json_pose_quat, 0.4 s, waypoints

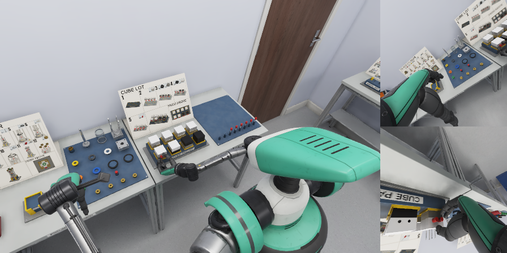R 545 199 73, 100 7 2, -2 51 -86, 27, tips 15 26 124, 22 69 126, 6 67 125, -10 40 66, -21 39 60. L 368 565 332, -1 0 -100, -100 1 1, 96, tips 15 12 123, 21 -106 124, 4 -106 125, -13 -107 122, -28 -104 102. Base. Camera -69 468 1017, 57 -39 -72, -52 -85 6
{"right": {"position": [0.545, 0.199, 0.073], "rotation": [0.633, -0.370, 0.593, -0.333], "gripper": 0.027, "thumb": [0.015, 0.026, 0.124], "index": [0.022, 0.069, 0.126], "middle": [0.006, 0.067, 0.125], "ring": [-0.010, 0.040, 0.066], "little": [-0.021, 0.039, 0.060]}, "left": {"position": [0.368, 0.565, 0.332], "rotation": [0.001, 0.705, -0.709, -0.003], "gripper": 0.096, "thumb": [0.015, 0.012, 0.123], "index": [0.021, -0.106, 0.124], "middle": [0.004, -0.106, 0.125], "ring": [-0.013, -0.107, 0.122], "little": [-0.028, -0.104, 0.102]}, "base": [0.000, 0.000, 0.000]}

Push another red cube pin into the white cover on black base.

{"right": {"position": [0.521, 0.163, 0.078], "rotation": [0.602, -0.339, 0.651, -0.315], "gripper": 0.026, "thumb": [0.015, 0.026, 0.125], "index": [0.024, 0.067, 0.126]}, "left": {"position": [0.369, 0.565, 0.332], "rotation": [0.000, 0.707, -0.707, 0.000]}}
